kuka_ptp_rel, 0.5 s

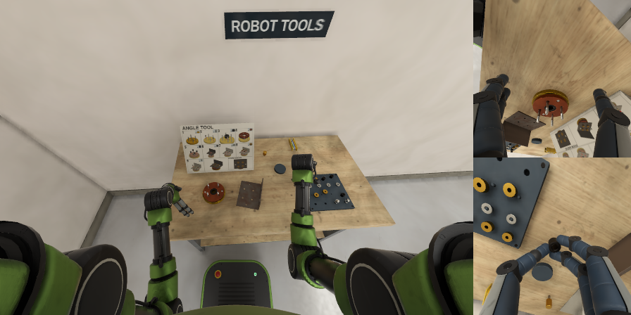R joints 6 6 110 -30 -88 -137, 523 -323 115, 1 -1 -100, -56 83 -1, 2, tips 0 -11 144, 12 15 147, -12 2 145. L joints 12 -17 129 -1 -70 -156, 427 262 98, 13 -22 -97, 86 50 0, 126, tips 0 75 145, 12 -74 147, -12 -74 147. Torso joints 667. Base. Head 0 52. Camera 108 0 846, 62 0 -78, 0 -100 0

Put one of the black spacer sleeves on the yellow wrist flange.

R: PTP_REL {A1 -16.63, A2 1.67, A3 -2.11, A4 -5.42, A5 -6.02, A6 10.13}
R: GRIP(0.0)
R: SET_index({index_x 0.0, index_y -1.2, index_z -1.8})
R: SET_middle({middle_x 0.0, middle_y 2.2, middle_z 0.5})
